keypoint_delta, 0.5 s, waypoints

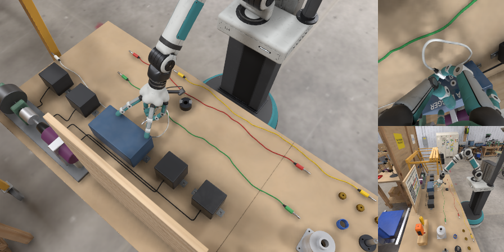R -134 960 562, -23 93 -29, -59 -37 -72, 158, tips 0 28 99, 12 -3 145, 68 94 130, -69 96 129, -12 -3 144. Base. Camera 1008, 1 88 48, 100 -1 0

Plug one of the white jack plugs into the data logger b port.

R486500480497498497503502503t500500499i492501496m500499501r500500500l508501496 B500500500
